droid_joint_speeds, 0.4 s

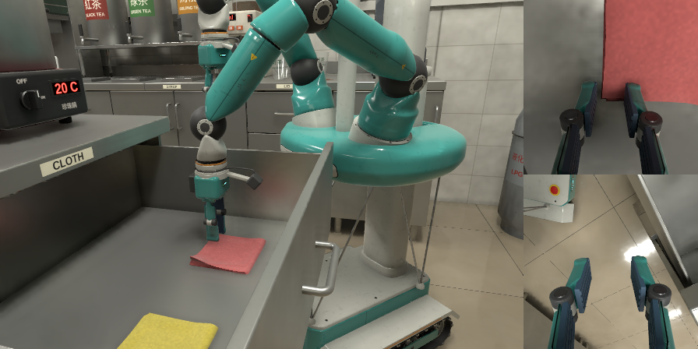R joints -31 33 96 -19 63 117, 451 -18 879, 0 0 -100, 97 25 0, 38. L joints -2 58 90 -34 38 -14, 546 153 629, 0 0 -100, 70 71 0, 26. Torso joints 409. Camera 781 811 990, -45 -83 -32, -88 48 -3

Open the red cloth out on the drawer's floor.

[0.00, 0.00, 0.00, 0.00, 0.00, 0.00, 0.61, 0.00, 0.00, -0.01, 0.00, 0.01, 0.00, 1.00, 0.000]
